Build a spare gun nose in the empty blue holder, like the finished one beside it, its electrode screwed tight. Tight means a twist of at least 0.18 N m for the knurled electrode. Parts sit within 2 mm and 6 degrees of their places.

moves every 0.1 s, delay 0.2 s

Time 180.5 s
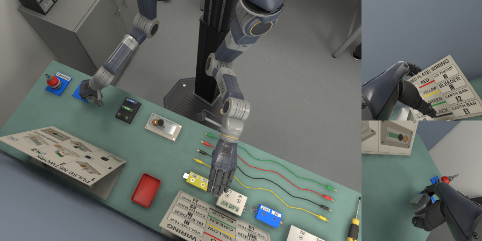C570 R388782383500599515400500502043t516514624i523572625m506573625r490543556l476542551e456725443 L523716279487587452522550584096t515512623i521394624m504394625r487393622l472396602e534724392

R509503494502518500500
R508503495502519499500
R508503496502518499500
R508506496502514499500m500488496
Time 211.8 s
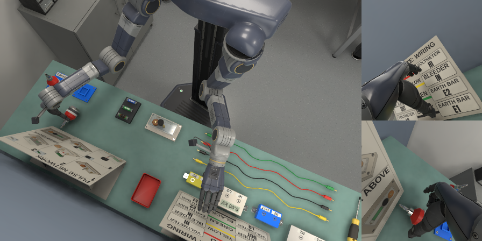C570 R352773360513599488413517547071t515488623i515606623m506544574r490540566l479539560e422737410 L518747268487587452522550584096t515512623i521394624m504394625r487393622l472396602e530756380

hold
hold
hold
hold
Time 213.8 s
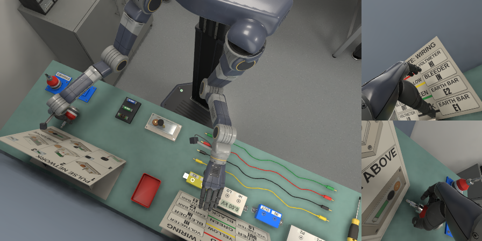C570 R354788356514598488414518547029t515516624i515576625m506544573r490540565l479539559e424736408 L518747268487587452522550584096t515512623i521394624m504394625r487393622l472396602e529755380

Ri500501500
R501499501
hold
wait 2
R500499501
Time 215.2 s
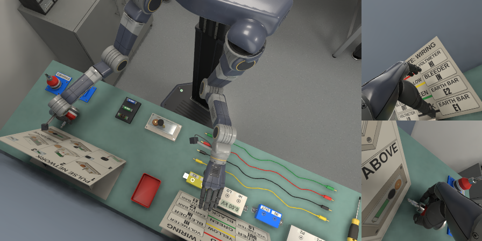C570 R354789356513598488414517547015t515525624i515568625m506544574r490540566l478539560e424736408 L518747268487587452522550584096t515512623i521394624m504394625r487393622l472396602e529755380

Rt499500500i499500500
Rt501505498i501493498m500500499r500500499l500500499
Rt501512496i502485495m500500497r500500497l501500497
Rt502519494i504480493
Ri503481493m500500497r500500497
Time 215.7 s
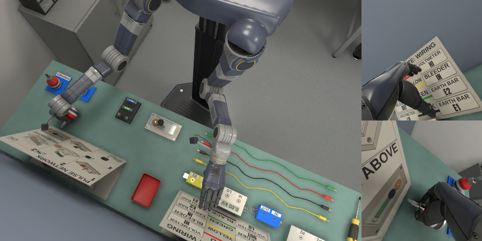C570 R354789356513598488414517547010t515529624i515564625m506544574r490540566l478539559e424736408 L518747268487587452522550584096t515512623i521394624m504394625r487393622l472396602e529755380

Rt502519494i503481493m500500497r500500497l501500497
Rm500500497
Ri503481494m500500497r500500497
Rm500500497r500500497l500500498
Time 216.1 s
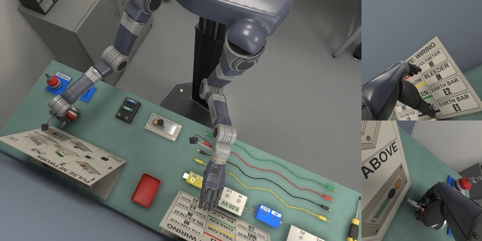C570 R354789356514598488414518547009t515530624i515563625m506544570r490540562l479539556e424736408 L518747268487587452522550584096t515512623i521394624m504394625r487393622l472396602e529755380

hold
Rm500500497r500501497l500501498
hold
R500497501m500500497l500501499
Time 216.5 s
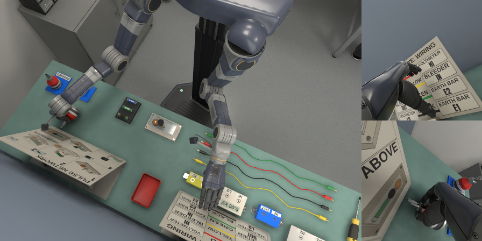C570 R354789356514598488414518547008t515530624i515562625m507544567r491540559l479539553e424736408 L518747268487587452522550584096t515512623i521394624m504394625r487393622l472396602e529755380

Rm500501498r499501499l500501499
hold
hold
R502496501498500502500m500500499r500502499l500501499
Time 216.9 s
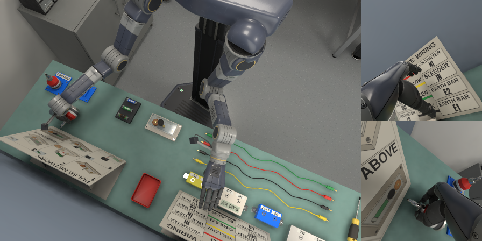C570 R353789356514598488414518547009t515530624i515562625m507545563r490541557l479541552e424736408 L518747268487587452522550584096t515512623i521394624m504394625r487393622l472396602e529755380

R503493503495500503500
R503492505493499504500
R503492505493499504500
R503492505493499503500
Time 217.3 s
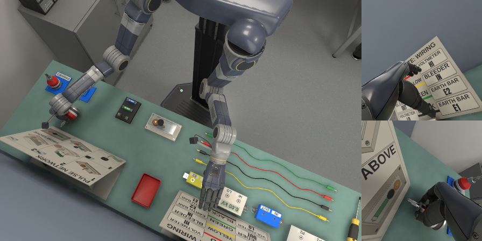C570 R354787357511598484413517547009t515530624i515562625m507545563r490543556l478542551e426740412 L518747268487587452522550584096t515512623i521394624m504394625r487393622l472396602e529755380

R503493506493499503500
R504493505493499504500
R504493505493499504500
R504494506493500504500
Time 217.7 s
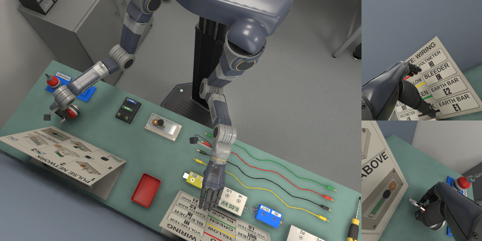C570 R355785358506596473411517543009t515530624i515562625m507545562r490543556l478542551e431746418 L518747268487587452522550584096t515512623i521394624m504394625r487393622l472396602e529755380

R504494507493500504500
R504494506493498504500
R505495506493497504500
R505495506493496504500
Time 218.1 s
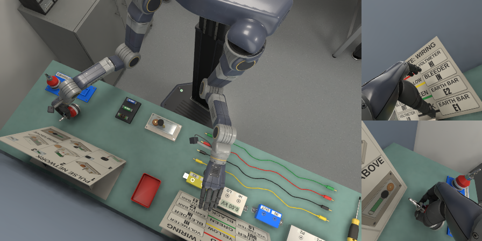C570 R356782360500593463410516541009t515530624i515562625m507545562r490543556l478542551e436750423 L518747268487587452522550584096t515512623i521394624m504394625r487393622l472396602e529755380

R505495506494495504500
R503496504
hold
hold
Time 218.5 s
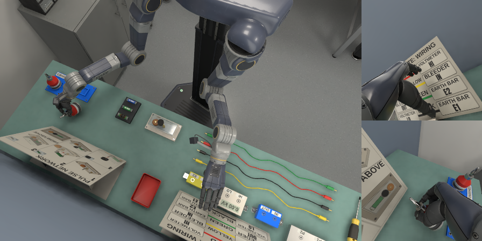C570 R357780362497589455407514534008t515530624i515562625m507545562r490543556l478542551e441753428 L518747268487587452522550584096t515512623i521394624m504394625r487393622l472396602e529755380

hold
hold
R501499501
hold
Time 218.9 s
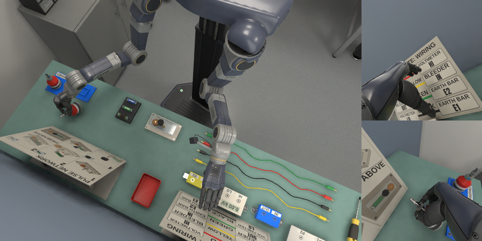C570 R357780362497589455407514534008t515530624i515562625m507545562r490543556l478542551e441753428 L518747268487587452522550584096t515512623i521394624m504394625r487393622l472396602e529755380

R501500501
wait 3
R503498503497498502500
R505496506493496503500
R505496508491495504500
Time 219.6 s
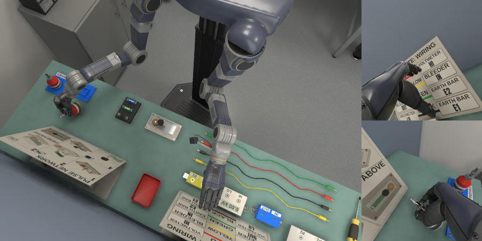C570 R358780362497589454407514533008t516530624i515562625m507545562r490543556l478542551e442753429 L518747268487587452522550584096t515512623i521394624m504394625r487393622l472396602e529755380

R505497508490495504500
R504497508489495504500
R504498508489495504500
R504498508489495504500
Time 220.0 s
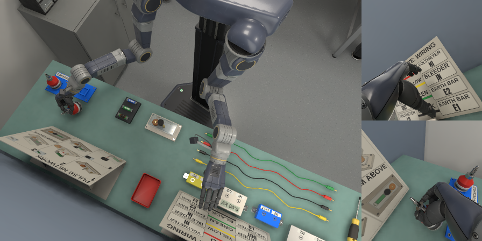C570 R359779365496582442404513524008t516530624i515561625m507545562r490543556l478542551e449756435 L518747268487587452522550584096t515512623i521394624m504394625r487393622l472396602e529755380

R504498508489496504500
R505498508489496504500
R506498508488495503500
R506499508488495503500
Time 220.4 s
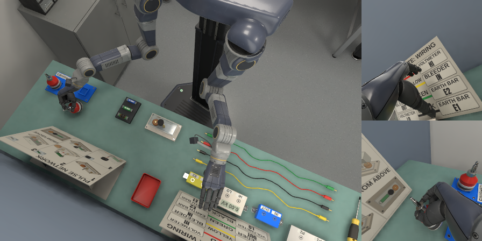C570 R361778367496571429402510516008t516530624i515561625m507545562r490543556l478542551e457757439 L518747268487587452522550584096t515512623i521394624m504394625r487393622l472396602e529755380

R504499509489496503500
R503499509489496503500
R503500509488495502500
R503500509488495502500
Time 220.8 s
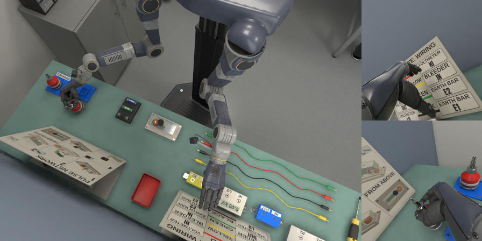C570 R363777370498557418401507508007t516531624i516561625m507545562r490543556l478542551e462758442 L518747268487587452522550584096t515512623i521394624m504394625r487393622l472396602e529755380

R502500509489495502500
R502501509489495502500
R502501509488495502500
R501501510488496501500
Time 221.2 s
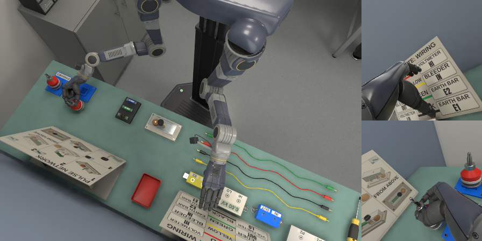C570 R364776374503542409400505499007t516531624i516561625m507545562r490543556l478542551e464758442 L518747268487587452522550584096t515512623i521394624m504394625r487393622l472396602e529755380

R500502509488496501500
R500502508488495501500
R500502508489495501500
R500501505493497501500
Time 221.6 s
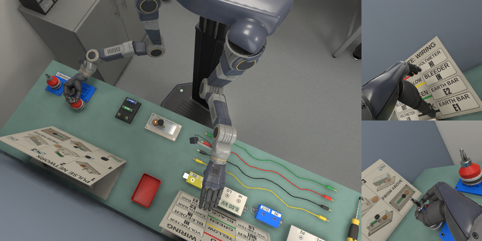C570 R364776377508525404400502492007t516531624i516560625m507545562r490543556l478542551e462758441 L518747268487587452522550584096t515512623i521394624m504394625r487393622l472396602e529755380

hold
R501500501
hold
Rt500513496i502488496
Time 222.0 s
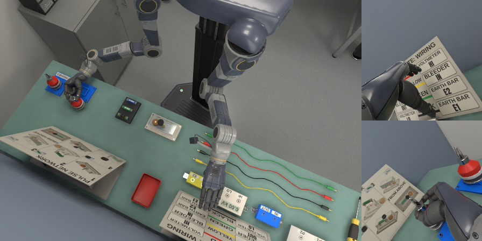C570 R364777379511517402401500489007t516531624i516561625m507545562r490543556l478542551e461758441 L518747268487587452522550584096t515512623i521394624m504394625r487393622l472396602e529755380

Rt500505499i501496499
Rt500499500i500501500
Rt500498500i500502500
R500500501t500497500i500503500
